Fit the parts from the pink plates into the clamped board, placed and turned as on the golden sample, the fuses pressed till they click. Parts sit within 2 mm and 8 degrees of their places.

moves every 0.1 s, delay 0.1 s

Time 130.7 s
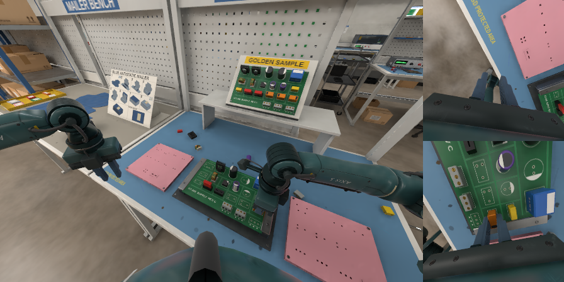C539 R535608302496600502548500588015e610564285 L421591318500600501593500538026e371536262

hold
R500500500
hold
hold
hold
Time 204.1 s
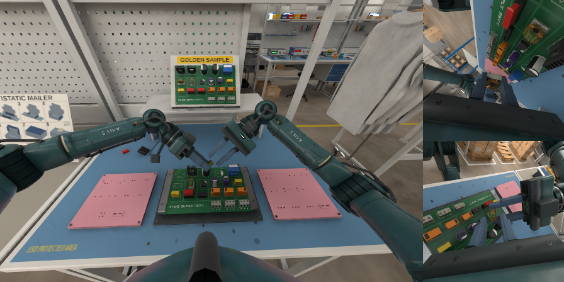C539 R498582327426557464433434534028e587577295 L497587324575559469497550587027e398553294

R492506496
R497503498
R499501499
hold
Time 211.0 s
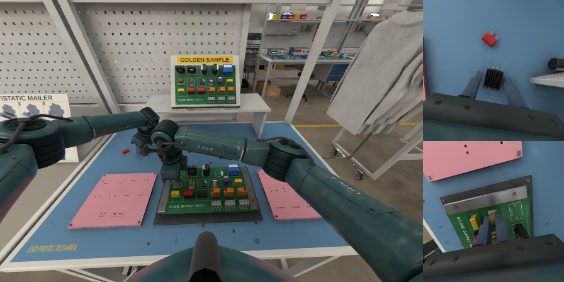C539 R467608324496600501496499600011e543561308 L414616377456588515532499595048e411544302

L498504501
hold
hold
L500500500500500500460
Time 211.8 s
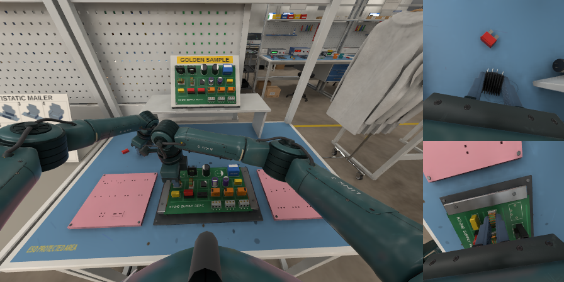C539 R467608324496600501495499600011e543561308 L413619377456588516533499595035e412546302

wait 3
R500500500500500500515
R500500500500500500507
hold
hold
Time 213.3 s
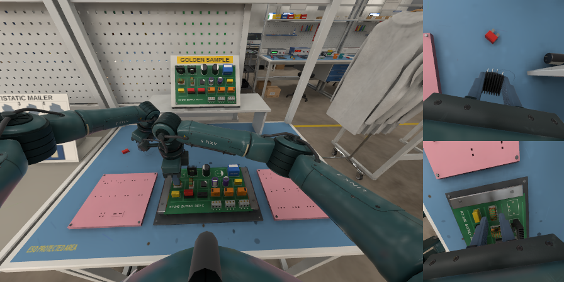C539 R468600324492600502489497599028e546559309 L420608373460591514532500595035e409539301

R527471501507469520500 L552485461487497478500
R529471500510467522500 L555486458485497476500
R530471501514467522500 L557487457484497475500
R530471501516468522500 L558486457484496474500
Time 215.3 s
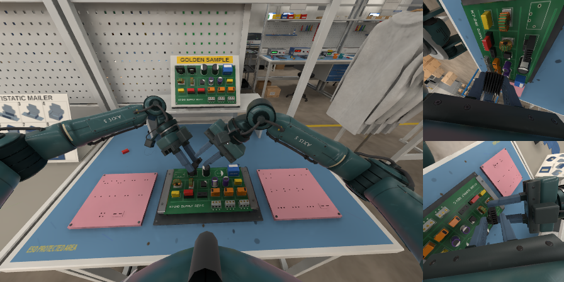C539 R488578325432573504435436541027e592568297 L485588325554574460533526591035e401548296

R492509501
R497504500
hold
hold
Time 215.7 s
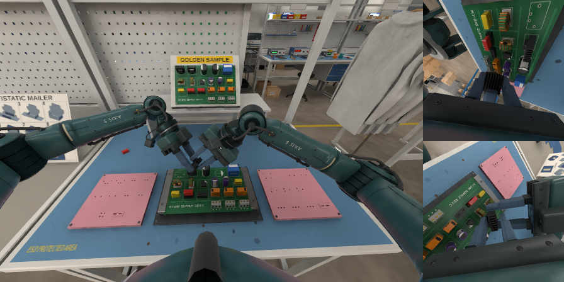C539 R485582325432573504435436541027e589570298 L485588325554574460533526591035e401548296

R500500500500501500473
hold
R500500500500500500500
hold
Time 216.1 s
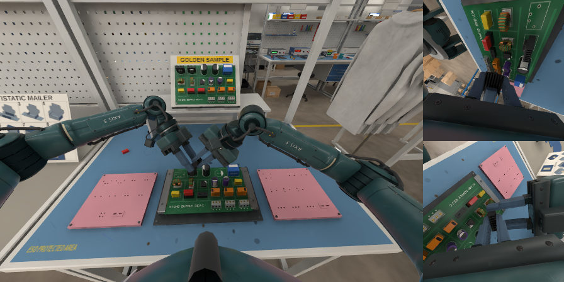C539 R485582325432573505435436542013e589570298 L485587325554574460532526591035e401548296

hold
hold
L500500500500500500514
L500501500500500500512
hold
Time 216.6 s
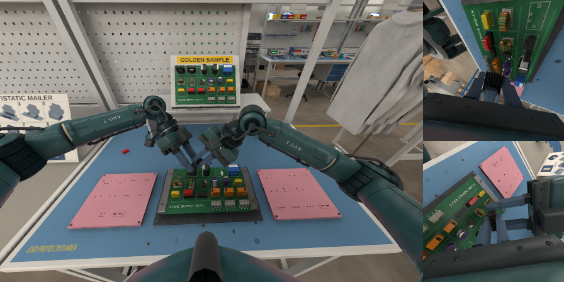C539 R485581325432573505435436541012e589569298 L485587325554574460532526591042e401548296

hold
L500499500
hold
L498496502
L494491505
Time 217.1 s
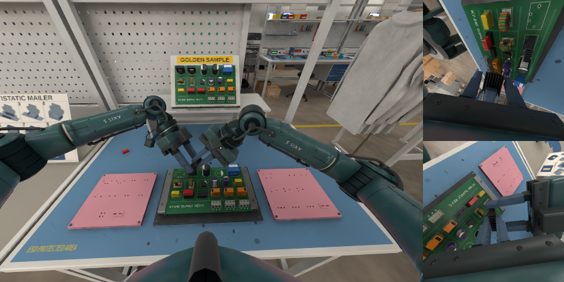C539 R485581325432573505435436541012e589569298 L485587325554574460532526591047e401548296

L487487509500499501500
L481486512498496504500
L473491517496489510515
L465501520494480517500
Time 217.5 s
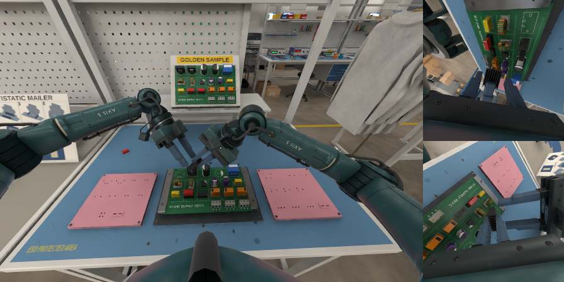C539 R485581325432573505435436541012e589570298 L480582328553575460529528592047e400545296

R499501501499501499500 L457509523492472522500
R497501502497503497500 L453514526492466525500
R493503504493508493500e495497505 L449517528493462526500e492484494
R488505507488515488500e473488516 L449517527495460524500e493486494
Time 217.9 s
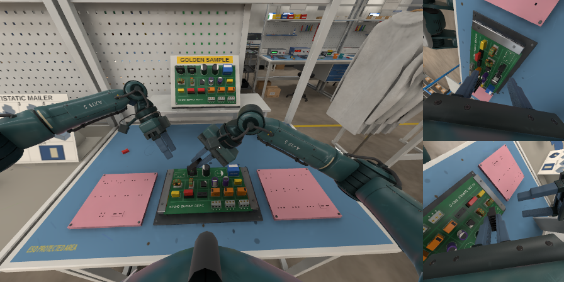C539 R484582326434575505435440546012e586568300 L460586340540587472473540588062e395538293

R483507511484522483500 L449517527497458523500e494490495
R480509513483529479500 L449517527498457521500e495493495
R479508514484533477500 L449516528501457519500
R478508514487535476500 L449516528503456518500
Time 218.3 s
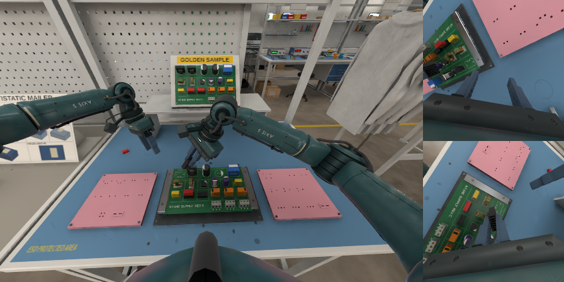C539 R478585330454589504443467575012e572562307 L440593350524596486421528555062e393535291

R479510513490533477500 L449516527505456516500
R482512511494530480500 L450515527508456514500
R486516508497524485500 L450515528510456512500
R491520505499515490500 L450516527512456510500
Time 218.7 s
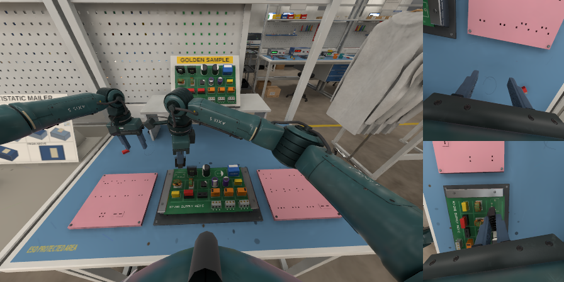C539 R468591336491600501485497599012e541551309 L414601364501600504401502484062e393535291

R496520503500507495500 L455516525513460508500
R499518501 L463515521512468506500
R499513500 L475513515509478504500
R500509500 L486511509505488502500
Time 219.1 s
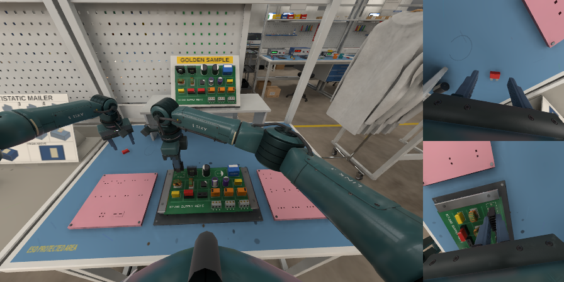C539 R466600337498600501495499600012e537554308 L395607374484597517424499435062e394539292

R500504500 L495507505502496500500
L499503502501499500500
R500500500 L501500500
hold
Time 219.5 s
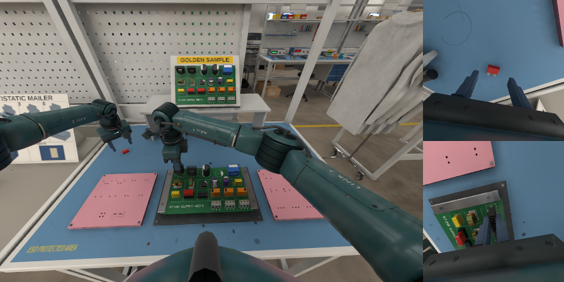C539 R466601337498600501495499600012e537554308 L393610375482597519429501429062e394540293

hold
R500501500499501500500
R500503500
R500504500499501501500
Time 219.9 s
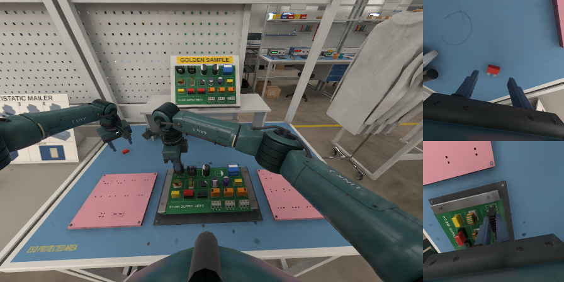C539 R466602337498600501496499600012e537554308 L393610375482597519429501429062e394540292

R500503500
R500503500
R500505499
R500506499
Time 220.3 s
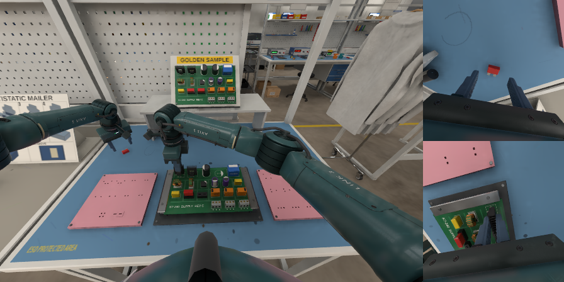C539 R466603337497600500496500600012e537555308 L393610375482597519429501429062e394540292

R500506500
R500505500
R500506500
hold
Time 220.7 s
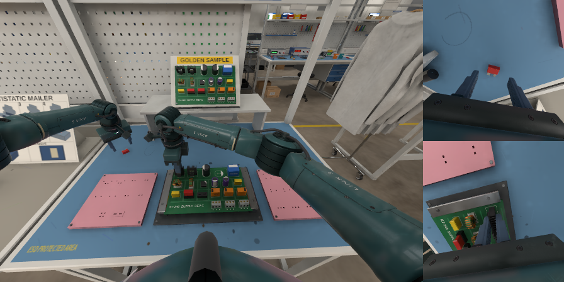C539 R466605337497600500496500600012e537556308 L393610375482597519429501429062e394540293

R500500500
hold
hold
hold
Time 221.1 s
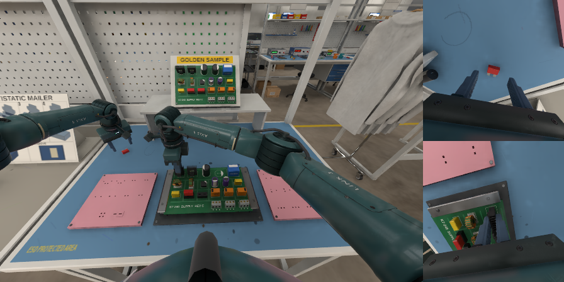C539 R466605337497600500496500600012e537556308 L393610375482597519429501429062e394540292

hold
hold
L499505501500501500480
L499511502500503500500
L498518503
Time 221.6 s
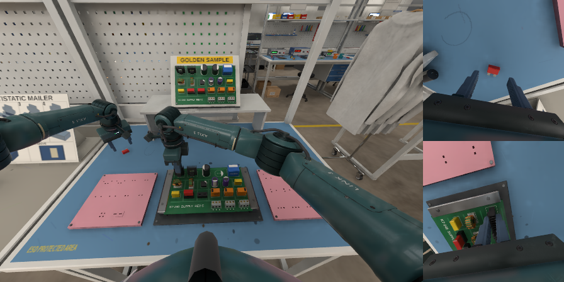C539 R466605337497600500496500600012e537556308 L393610375482597519429501430056e394540293

L497522504500502500500
L497518503
L498511502
L499505501
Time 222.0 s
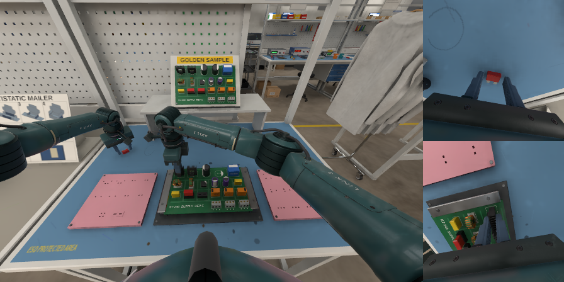C539 R466605337497600500496500600012e537556308 L392619377483597519426501432042e397545294

hold
hold
L499500500500500500460
L499500500500500500460
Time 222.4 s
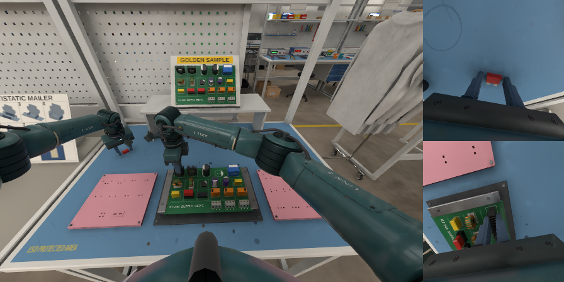C539 R466605337497600500496500600012e537556308 L392620377483597519426501432041e397546295

L500500500500500500464
hold
hold
hold
R500501500500500500515 L501495499
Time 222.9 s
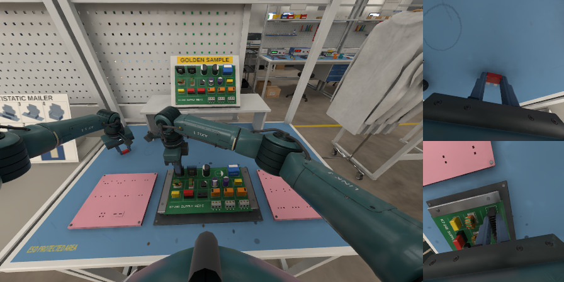C539 R466605337497600500496500600012e537556308 L392620377483597519426501432029e397546294

R500500500500500500507 L502490498
L505482495499499499500
R500498500 L511476491498498498500
R500493500 L525475485496497495500
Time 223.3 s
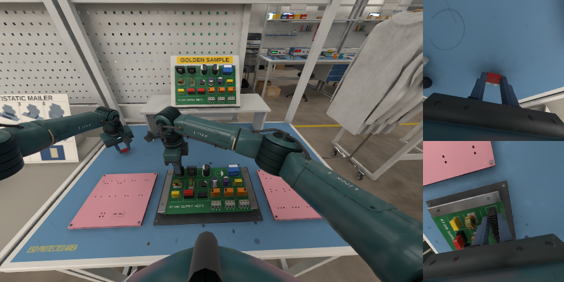C539 R466605337497600500496500600019e537556308 L393616376483597519427501432029e396543293

R501487500500499500527 L538477478494495492500
R505480498500494503500 L550481472492492489500
R511475495501488507500 L558484468489490487500
R519474493502480513500 L562486467487490486500
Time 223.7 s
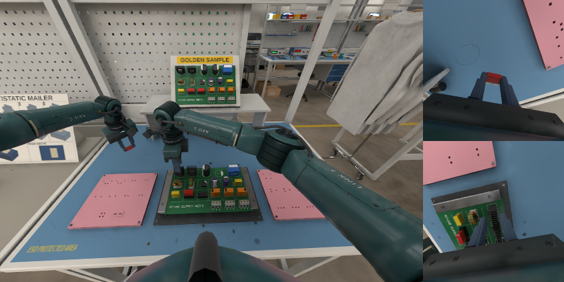C539 R467599336495600500492500600033e540554309 L408605367493599511433503426029e392537290

R525474490504472517500 L564485466487490486500e504494503
R529475487507467520500 L564485466486489487500e506494504
R530474486510465521500 L564484465486489487500e508497507
R530475486513466521500 L563484466486490488500e509499507
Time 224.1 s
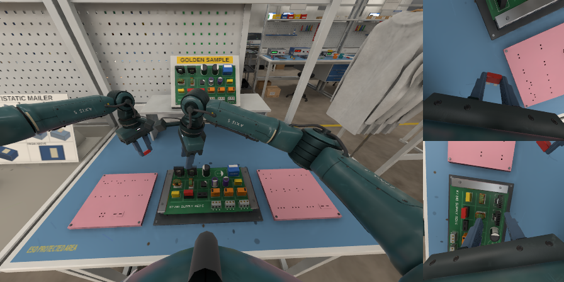C539 R477587332472596501456486589046e563556310 L435599352513599492446500416029e393535291

R529476486514467521500 L563485466485490488500
R524481488514473518500 L564484466484490488500
R517488491512480514500 L563483467484491489500
R508495494508488508500 L558484469484492490500
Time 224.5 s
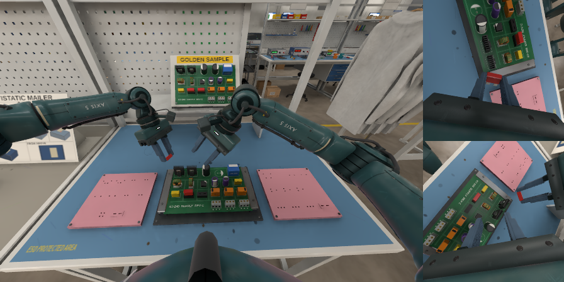C539 R490576327444583502431452554046e586561303 L463591338531592475458490410029e397534294

R502499498504494504500 L552486472486492491500
R500501499 L539490480490494494500
L524494488493497496500
L512497494
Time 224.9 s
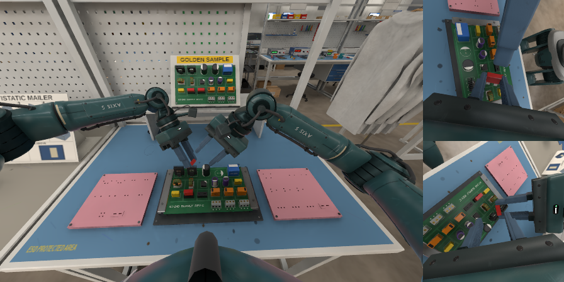C539 R492575325437578501430442541046e591564300 L485585326545581462466476409029e404536299

hold
hold
hold
R497504500499500500480
R493508500499500501500
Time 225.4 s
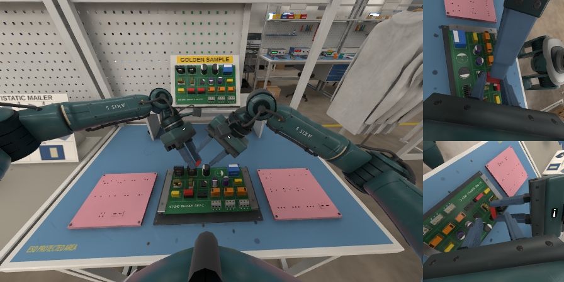C539 R492575325437578501430443542046e591564300 L487585325547579460466474409029e404536299

R488514500
R485518500
R488515500
R493509501
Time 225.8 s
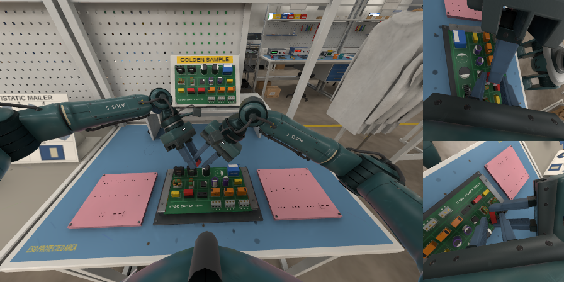C539 R487581325437577500430442542026e588567300 L487585325547579460467474409029e404536299

R497504500
R499501500
hold
R500500500500500500474
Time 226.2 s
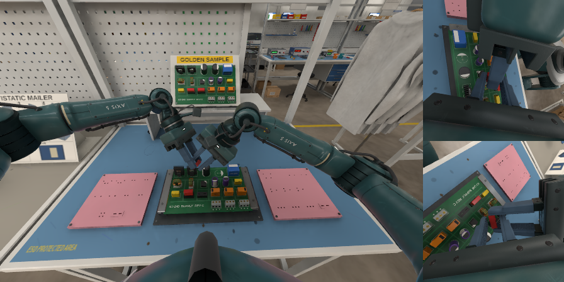C539 R485583325436577500430442542026e587568300 L487585325547579461467474409029e404536299

hold
hold
hold
hold
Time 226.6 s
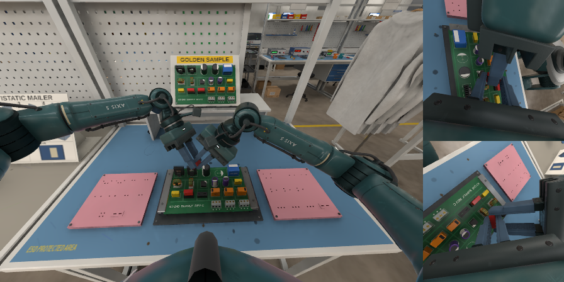C539 R485583325437577500430442542011e587568300 L487585325547579461467474409029e404536299

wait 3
L500500500500500500514
L500500500500500500512
hold
hold
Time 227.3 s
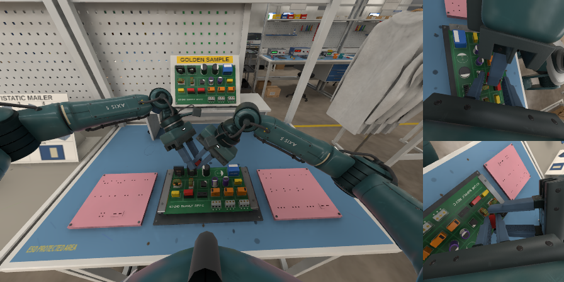C539 R485583325436577500430442542011e587568300 L487585325547579461467474409041e404536299

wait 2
L498496502
L495491505
L489487507501501500500
L483484507503503499500
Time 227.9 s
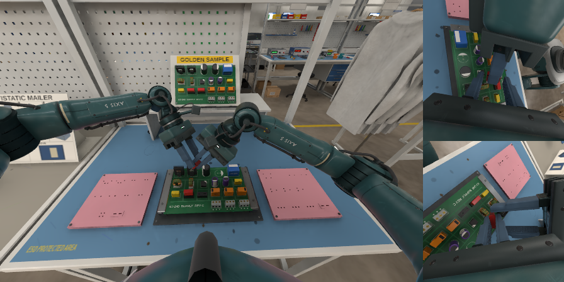C539 R485583325436577500430442542011e587568300 L486583326547579461467474409041e404536299

R500500500499502499500 L475488505508510499500
R501502498497505497500 L465496500515518499500
R502505495493511492500 L456505495521526499500
R503509492488519486500 L449511491524533500500
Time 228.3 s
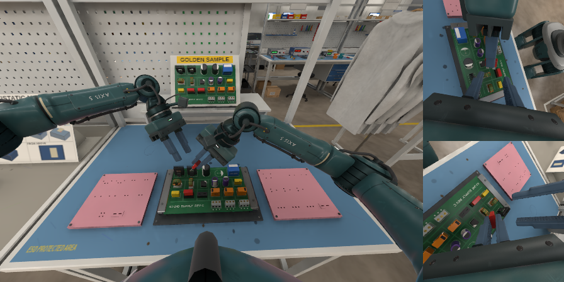C539 R485583325438578501431445546011e586567300 L475578328542583464453487413041e398533295

R504512489485526482500 L445514490524538501500e468499472
R505514487484532479500 L445514490523540502500
R506514486486536477500e470490512 L445514490521541504500
R506514486489538476500e467492511 L444515489519542507500
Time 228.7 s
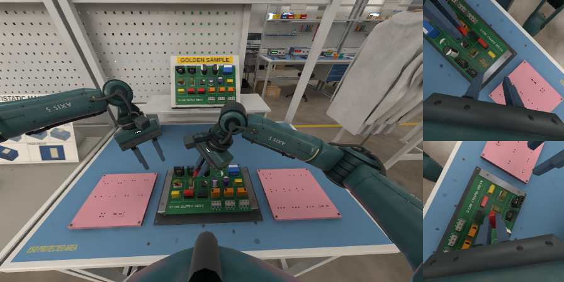C539 R487590319464593501449480583011e576562306 L449585323523595481410513458041e381534279

R505514487493534478500e473490509 L447513490517540508500
R505514489497528483500e481483508 L452511491514537508500
R504513493499520488500e489483506 L462509493510530507500
R502513497499511494500e495490503 L475506495506520506500
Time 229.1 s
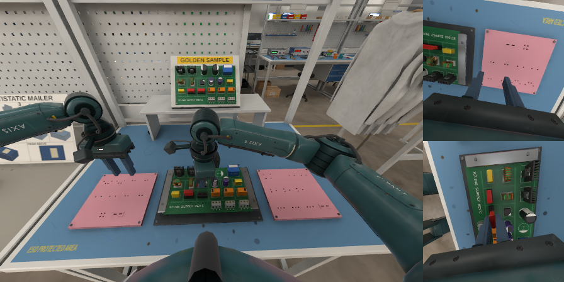C539 R489596314491600501486497599011e568558309 L429590319507600495401507511041e374536268

R500512499499504498500e498496501 L487503498502510504500
R500508500 L495501500500504502500
R500504500 L499500500500501500500
hold
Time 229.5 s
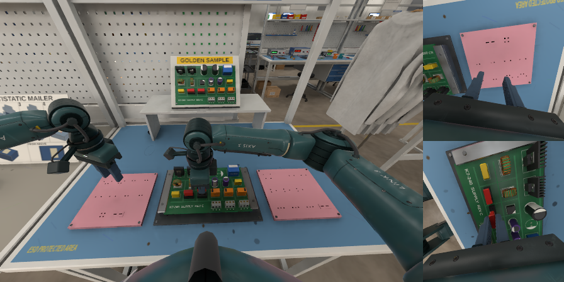C539 R490601314497600501496499600011e566556310 L421592318500600500405500531041e371537263

hold
hold
hold
R500501500501500500500
R499503499
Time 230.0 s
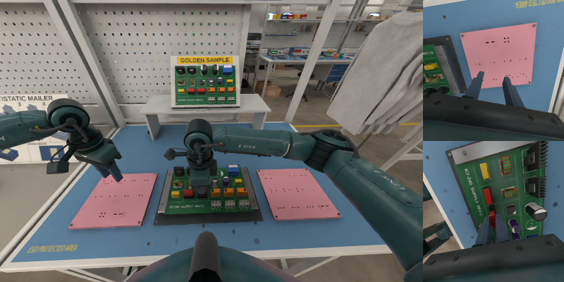C539 R490601314497600501496499600011e566556310 L421592318501600500405501531041e371537262

R500503499
R500503500
R500504501
R500505500
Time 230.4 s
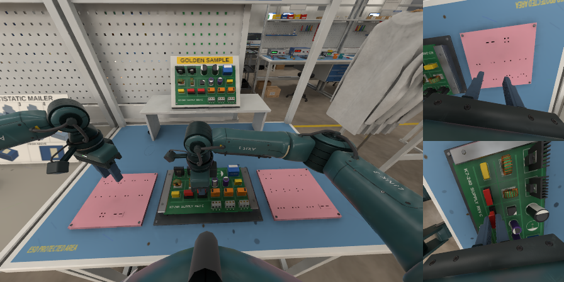C539 R490603313497600502496498600011e566557309 L421592318501600500405501531041e371537262

R500506500
R500505500
R500506500
R499507500
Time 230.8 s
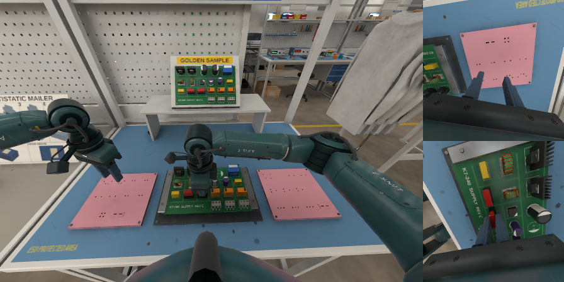C539 R490605313497600502496498600011e567558309 L421592318501600500405501531041e371537262

R499507500
R499508500
R499508500
R500499500
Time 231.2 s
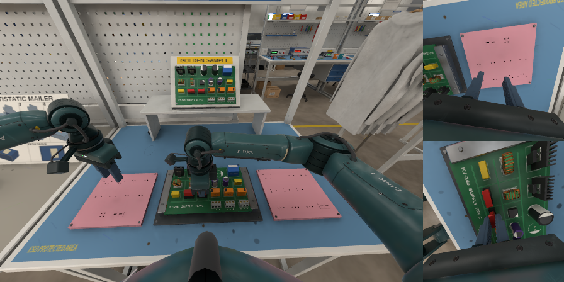C539 R490606314497600502496498600011e566558309 L421592318501600500405501531041e371537263

hold
hold
hold
hold
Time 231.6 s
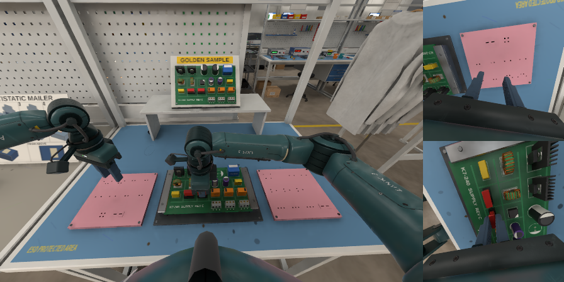C539 R490606313497600502496498600011e567558309 L421592318501600500405501531041e371537262

hold
R499497500500500500514
R499497500500500500507
hold
hold
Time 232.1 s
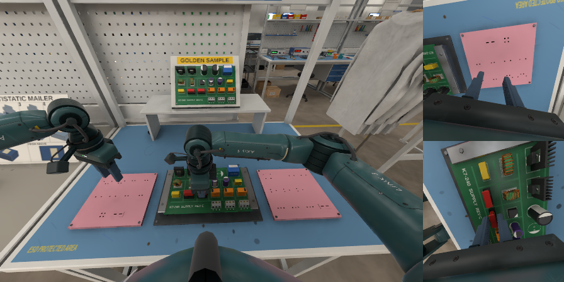C539 R489605314497600502496498600018e566558309 L421592318501600500405501531041e371537262

hold
R501500500
R501496500
R501489500
R507483501
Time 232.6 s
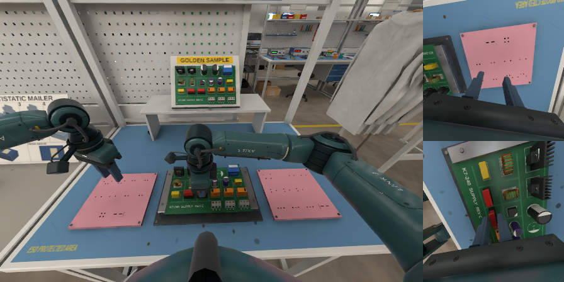C539 R490604313497600501496498600018e567557309 L421592318501600500405501531041e371537262

R519480502
R535483503
R550488506
R559492507
